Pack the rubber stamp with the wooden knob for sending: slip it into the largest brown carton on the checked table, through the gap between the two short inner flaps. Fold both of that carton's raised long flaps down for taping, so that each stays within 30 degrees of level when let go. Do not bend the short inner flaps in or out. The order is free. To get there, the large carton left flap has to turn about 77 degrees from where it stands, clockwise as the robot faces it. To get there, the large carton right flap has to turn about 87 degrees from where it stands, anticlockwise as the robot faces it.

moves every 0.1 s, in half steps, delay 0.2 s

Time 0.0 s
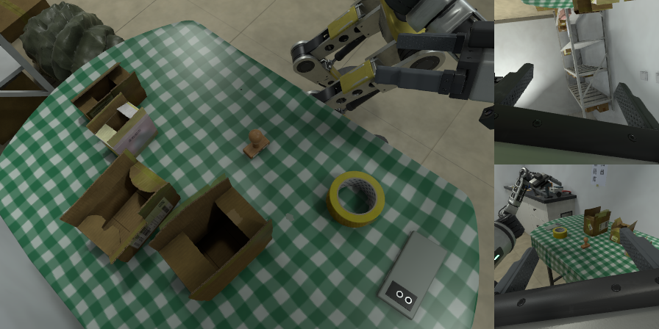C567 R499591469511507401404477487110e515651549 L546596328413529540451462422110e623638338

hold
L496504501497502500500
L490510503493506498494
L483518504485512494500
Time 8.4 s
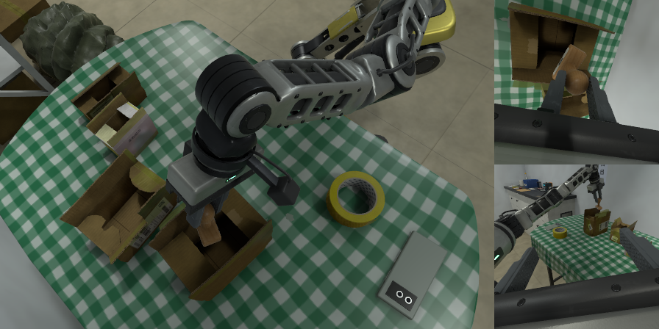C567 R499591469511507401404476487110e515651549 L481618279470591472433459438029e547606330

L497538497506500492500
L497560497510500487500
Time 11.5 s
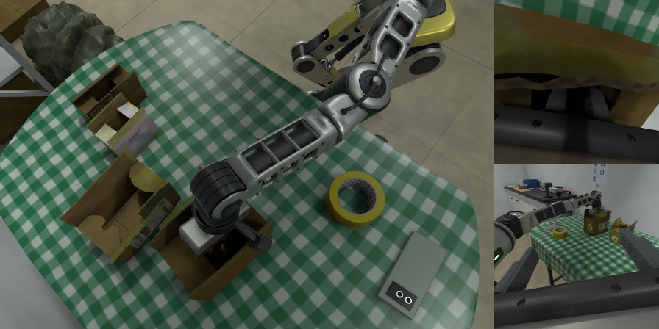C567 R499591469511507401404476487110e515651549 L477662276482597483429476434022e542622330

L515432511500500500494
L515426511497498503500
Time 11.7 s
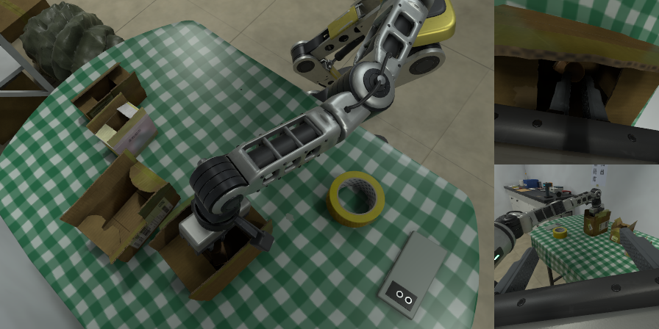C567 R499591469511507401404476487110e515651549 L478657277482597483429475434016e543620330

L516428510493496504500
L518442503481494505500
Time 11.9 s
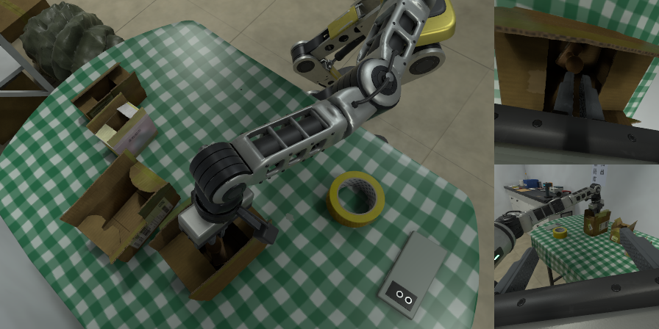C567 R499591469511507401404476487110e515651549 L480649278482597483429475434010e545618329

L519458498469490510500
L522466495466488512500
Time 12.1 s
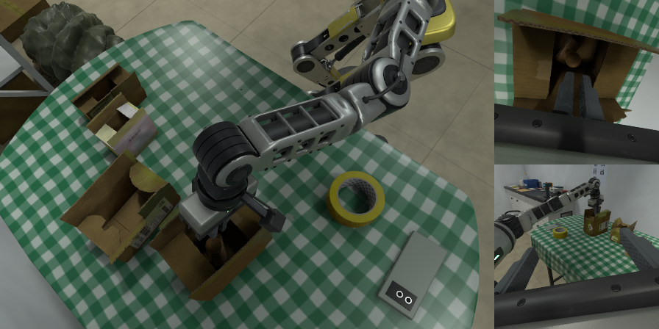C567 R499591469511507401404476487110e515651549 L482642279480596478431471434010e548616328

L522466498467488514490
L520464499466490512500
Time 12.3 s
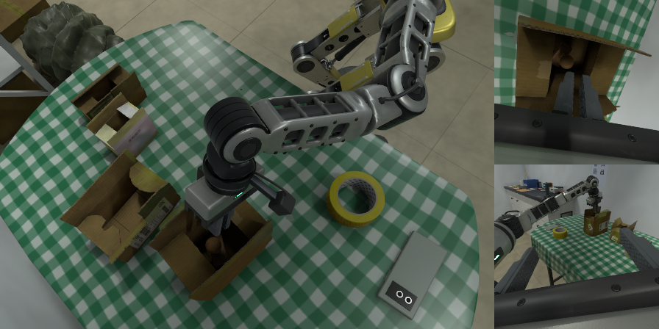C567 R499591469512507401404476487110e515651549 L484637279478591465435460436010e554617325

L522464495466490512500
L525470490466488512500
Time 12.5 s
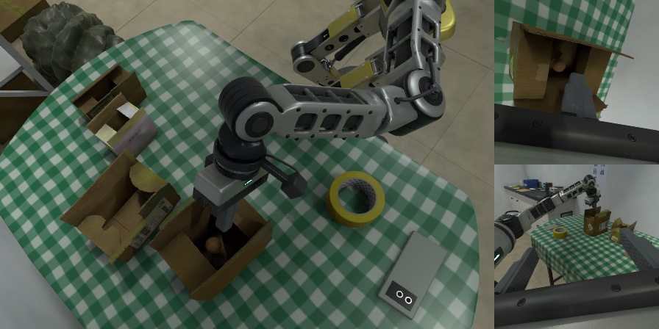C567 R499591469512507401404477487110e515651549 L486633279475585453440448439000e561619323

L531478485466488512500
L540492473469488513500
